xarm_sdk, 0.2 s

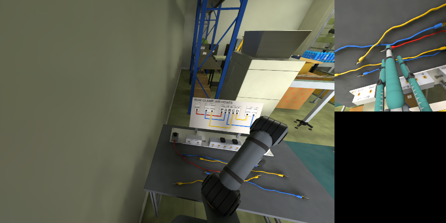R 500 -244 84, 0 0 -100, -42 91 0, 45. Base. Camera 26 184 856, 80 14 -58, 17 -99 0
arm.set_servo_cartesian([499.7, -244.4, 84.0, -179.8, 0.0, -155.4])
arm.set_gripper_position(301)
base.move(0.0, 0.0, 0.0)

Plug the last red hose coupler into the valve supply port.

arm.set_servo_cartesian([505.0, -239.5, 75.9, -181.6, -2.6, -154.4])
arm.set_gripper_position(241)
